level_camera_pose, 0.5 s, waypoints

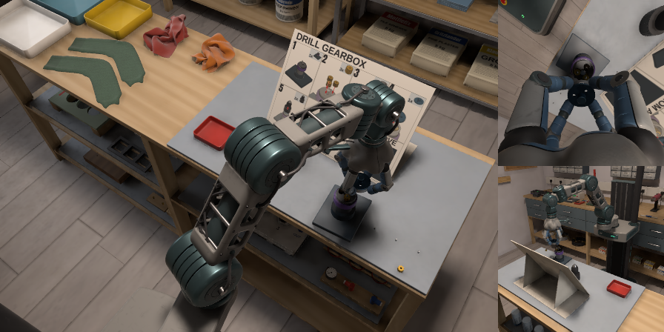R 214 890 608, 0 100 0, 68 0 73, 44, tips 0 -31 156, 32 0 157, 0 32 157, -31 0 157. Camera 1063, -5 80 60, 100 6 0
R554722402500600500568500573044t500500500i500500500m500500500r500500500

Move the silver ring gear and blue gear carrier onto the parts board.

R580734397500600500584500554030t500506498i490500496m500490496r509500496
